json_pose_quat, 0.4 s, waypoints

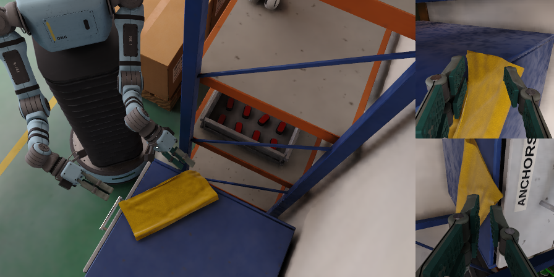R 631 -39 1157, 62 67 -41, -28 -30 -91, 12. L 605 239 1151, 54 52 -66, 48 46 75, 44. Camera 1025 68 2367, -36 21 -91, 33 94 8
{"right": {"position": [0.631, -0.039, 1.157], "rotation": [0.507, -0.781, 0.308, -0.198], "gripper": 0.012}, "left": {"position": [0.605, 0.239, 1.151], "rotation": [0.161, 0.357, 0.838, 0.379], "gripper": 0.044}}

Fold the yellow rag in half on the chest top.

{"right": {"position": [0.640, -0.026, 1.156], "rotation": [0.497, -0.776, 0.329, -0.209], "gripper": 0.009}, "left": {"position": [0.614, 0.233, 1.156], "rotation": [0.183, 0.396, 0.817, 0.378], "gripper": 0.029}}
